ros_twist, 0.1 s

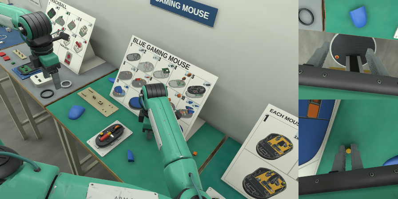R 541 -314 818, -1 0 -100, -90 -43 1, 12. L 420 53 982, 0 0 -100, -20 -98 0, 77. Camera 76 -563 1478, 65 37 -67, 55 -83 7

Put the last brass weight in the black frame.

right_twist: {linear: {x: 0.000, y: 0.000, z: 0.000}, angular: {x: 0.00, y: 0.00, z: 0.00}}
right_gripper: {position: 0.009}
left_twist: {linear: {x: 0.000, y: 0.000, z: 0.000}, angular: {x: 0.00, y: 0.00, z: 0.00}}
left_gripper: {position: 0.077}
